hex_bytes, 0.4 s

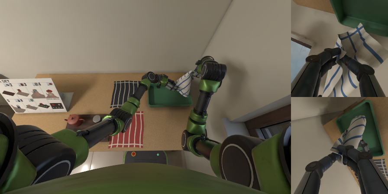R 306 539 474, 0 91 42, -37 39 -84, 0, tips 0 -3 146, 12 3 147, -12 4 147. L 232 712 474, 87 36 -33, 23 28 93, 0, tips 0 5 146, 12 -5 147, -12 -5 147. Base. Camera 1655, 0 88 48, 100 0 0

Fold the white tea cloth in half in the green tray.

81780583C800800800FFF8008008008008008008008008007E779F6ED62F99A936FFF8007A179580085D7B18008527B1800800800
